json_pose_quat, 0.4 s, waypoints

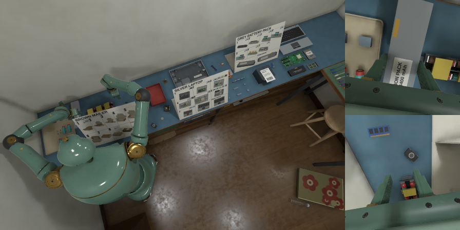R 558 -201 145, -1 -1 -100, -100 -1 1, 44. L 563 171 55, 28 -1 -96, -4 -100 0, 59. Base. Camera -104 -420 1354, 29 -8 -95, -35 -94 -2
{"right": {"position": [0.558, -0.201, 0.145], "rotation": [0.004, 0.709, -0.705, 0.000], "gripper": 0.044}, "left": {"position": [0.563, 0.171, 0.055], "rotation": [0.003, 0.989, -0.019, 0.144], "gripper": 0.059}, "base": [0.000, 0.000, 0.000]}

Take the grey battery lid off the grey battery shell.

{"right": {"rotation": [0.002, 0.707, -0.707, -0.003]}, "left": {"position": [0.563, 0.172, 0.054], "rotation": [0.001, 0.990, -0.002, 0.144], "gripper": 0.049}}
